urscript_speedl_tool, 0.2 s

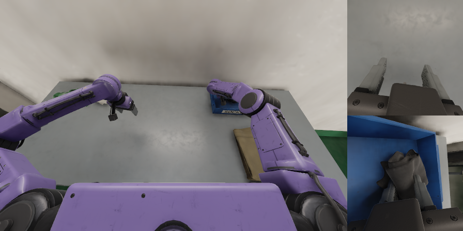R 408 614 559, 78 59 20, 61 -79 -3, 34. L -238 502 348, 0 98 17, 98 3 -19, 70. Base. Head 0 57. Camera 1453, 0 84 54, 100 0 0

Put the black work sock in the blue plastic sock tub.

speedl(in_tool([0.004, 0.012, -0.022, 0.08, 0.00, 0.02]), a=5) # right
rq_move(154) # right
speedl(in_tool([0.000, 0.000, 0.000, 0.00, 0.00, 0.00]), a=5) # left
rq_move(64) # left
set_base([0.000, 0.000, 0.00])
set_head([0.00, 0.00])
